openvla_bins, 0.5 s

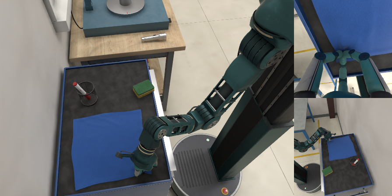R -13 282 912, -1 57 82, 55 -68 49, 0, tips 0 -10 150, 7 4 149, -4 2 147. Camera 927, 0 -57 -82

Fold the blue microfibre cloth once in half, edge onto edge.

102 77 119 124 113 136 37 128 128 128 128 128 128 128 128 128
